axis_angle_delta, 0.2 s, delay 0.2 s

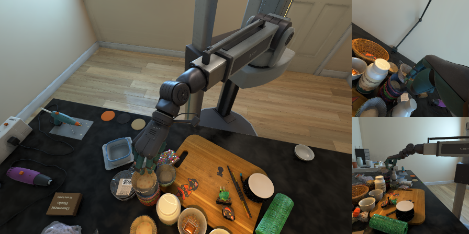R 263 -684 186, 18 -31 -94, 45 -82 35, 5, tips 20 44 121, 22 57 121, 4 72 123, -9 31 78, -18 32 70. Camera 478 -729 671, -54 33 -77, 52 85 0

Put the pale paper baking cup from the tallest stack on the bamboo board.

position: 0.2 0.5 0.0; rotation: -0.03 -0.05 1.00 2.5; gripper: 0.1; thumb: 0.1 0.2 -0.1; index: 0.0 -0.2 -0.1; middle: 0.0 -0.1 0.0; ring: 0.0 0.0 -0.1; little: 0.0 0.1 0.0
